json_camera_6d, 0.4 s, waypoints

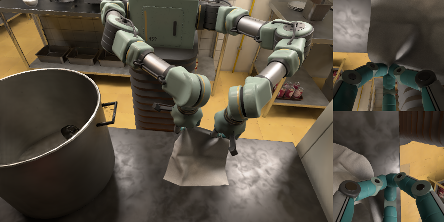R 61 49 704, 1 41 91, 63 -71 31, 0, tips 0 -8 146, 6 -1 145, -5 6 146. L 187 75 701, 1 41 91, -89 41 -18, 0, tips 0 7 147, 8 -5 146, -5 -2 146. Camera 693, 3 -72 -70
{"right": {"position": [0.061, 0.049, 0.704], "rotation": [-0.774, -0.572, 0.271, 0.633, -0.709, 0.312], "gripper": 0.000, "thumb": [0.000, -0.008, 0.146], "index": [0.006, -0.001, 0.145], "middle": [-0.005, 0.006, 0.146]}, "left": {"position": [0.187, 0.075, 0.701], "rotation": [0.447, 0.814, -0.371, -0.894, 0.411, -0.176], "gripper": 0.000, "thumb": [0.000, 0.007, 0.147], "index": [0.008, -0.005, 0.146], "middle": [-0.005, -0.002, 0.146]}}

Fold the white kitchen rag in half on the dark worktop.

{"right": {"position": [0.062, 0.046, 0.693], "rotation": [-0.787, -0.563, 0.251, 0.617, -0.728, 0.299], "gripper": 0.040, "thumb": [0.000, 0.021, 0.125], "index": [-0.028, -0.017, 0.113], "middle": [0.028, -0.016, 0.113]}, "left": {"position": [0.188, 0.074, 0.691], "rotation": [0.450, 0.819, -0.355, -0.893, 0.419, -0.163], "gripper": 0.042, "thumb": [0.000, -0.022, 0.125], "index": [-0.027, 0.016, 0.113], "middle": [0.029, 0.017, 0.112]}}
